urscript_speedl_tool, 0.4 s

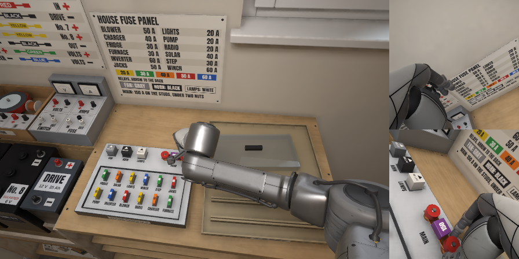R -55 651 439, -1 100 -1, -41 1 91, 12, tips 15 31 134, 16 71 136, 7 47 80, -11 43 71. L -246 92 437, 0 100 0, -2 0 -100, 104, tips 9 10 133, 25 -112 135, 7 -113 135, -11 -113 131. Base. Camera 711, -2 76 65, 100 3 0

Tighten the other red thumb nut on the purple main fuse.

speedl(in_tool([0.001, 0.000, 0.001, 0.00, 0.00, 0.06]), a=5) # right
rq_move(255) # right
set_thumb([0.001, 0.028, -0.009]) # right
set_index([0.005, -0.028, -0.011]) # right
set_middle([0.000, 0.000, -0.011]) # right
set_ring([0.000, 0.000, -0.009]) # right
speedl(in_tool([0.000, 0.000, 0.000, 0.00, 0.00, 0.00]), a=5) # left
rq_move(0) # left
set_thumb([0.000, 0.000, 0.000]) # left
set_index([0.000, 0.000, 0.000]) # left
set_middle([0.000, 0.000, 0.000]) # left
set_ring([0.000, 0.000, 0.000]) # left
set_base([0.000, 0.000, 0.000])
